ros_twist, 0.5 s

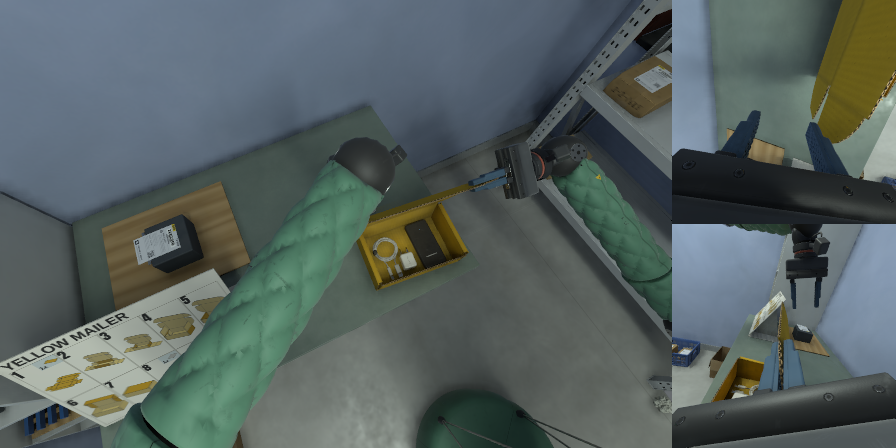R 788 -41 1078, 8 100 0, 86 -7 51, 2. L 871 230 1106, 35 -3 -93, -93 7 -36, 58. Base. Camera 598 350 1655, 37 -13 -92, -40 -91 -3

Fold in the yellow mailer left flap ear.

right_twist: {linear: {x: 0.000, y: 0.000, z: 0.000}, angular: {x: 0.00, y: 0.00, z: 0.00}}
right_gripper: {position: 0.000}
left_twist: {linear: {x: -0.022, y: 0.006, z: -0.024}, angular: {x: -0.01, y: -0.29, z: -0.01}}
left_gripper: {position: 0.056}
cmd_vel: {linear: {x: 0.000, y: 0.000}, angular: {z: 0.000}}
